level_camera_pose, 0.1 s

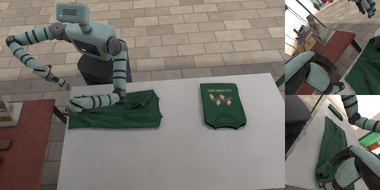R -604 1155 742, 6 100 -1, 94 -6 -33, 41, tips 13 13 104, 18 66 105, 4 66 106. L -493 1112 505, 0 100 0, 99 0 -10, 30, tips 13 -18 104, 18 -60 106, 3 -61 105. Base. Camera 1284, -3 87 50, 100 4 0
R349789435506600499594494467041t500500500i500500500m500500500 L377778376500600500599500490030t500500500i500500500m500500500 B500500500

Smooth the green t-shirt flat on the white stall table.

R351789433503600501590498456041i500500499 Lm501500500
